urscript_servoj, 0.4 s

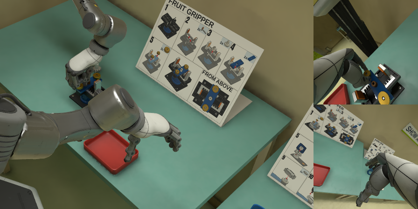R joints -4 111 -31 134 32 -31 80, 471 -456 257, 0 0 -100, 100 0 0, 104, tips 9 -10 133, 25 112 135, 7 113 135, -11 113 131. L joints 71 25 -84 97 110 -81 -96, 448 -6 97, 0 1 -100, 100 7 0, 9, tips 16 -33 134, 16 -69 135, 7 -47 73, -11 -45 65. Torso joints 825. Base. Camera 93 -1075 1132, 38 60 -70, 89 -45 9
servoj([-0.0637, 1.9446, -0.5362, 2.3467, 0.5596, -0.5404, 1.3998]) # right
rq_move(0) # right
set_thumb([0.009, -0.010, 0.133]) # right
set_index([0.025, 0.112, 0.135]) # right
set_middle([0.007, 0.113, 0.135]) # right
set_ring([-0.011, 0.113, 0.131]) # right
servoj([1.2396, 0.4438, -1.4626, 1.6944, 1.9185, -1.4052, -1.6794]) # left
rq_move(233) # left
set_thumb([0.016, -0.033, 0.134]) # left
set_index([0.016, -0.069, 0.135]) # left
set_middle([0.007, -0.047, 0.073]) # left
set_ring([-0.011, -0.045, 0.065]) # left
set_torso([0.825])
set_base([0.000, 0.000, 0.0000])

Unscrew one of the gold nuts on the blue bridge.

servoj([-0.0640, 1.9434, -0.5356, 2.3448, 0.5626, -0.5400, 1.3963]) # right
servoj([1.1441, 0.6515, -1.4545, 1.9245, 1.7225, -0.9422, -0.9726]) # left
rq_move(255) # left
set_thumb([0.017, -0.048, 0.130]) # left
set_index([0.019, -0.053, 0.131]) # left
set_middle([0.007, -0.047, 0.069]) # left
set_ring([-0.011, -0.046, 0.061]) # left
set_base([0.000, 0.000, 0.0003])
